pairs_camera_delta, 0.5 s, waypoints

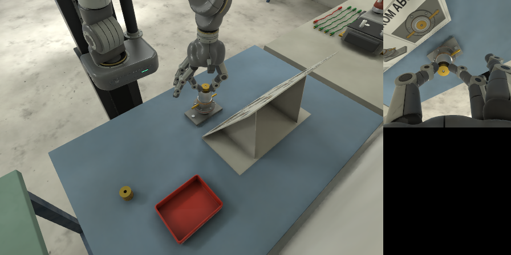R 41 -143 713, -1 62 79, -100 3 -4, 21, tips 0 -32 176, 30 95 176, 0 12 177, -30 94 176. Camera 631, 1 -60 -80

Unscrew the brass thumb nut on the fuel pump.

position x=-1 y=-1 z=+1 rotation rx=+0.0 ry=+0.1 rz=+0.1 grip=+40 thumb thumb_x=+0 thumb_y=-15 thumb_z=+0 index index_x=+0 index_y=+22 index_z=-13 middle middle_x=+0 middle_y=+25 middle_z=+1 ring ring_x=+0 ring_y=+22 ring_z=-13
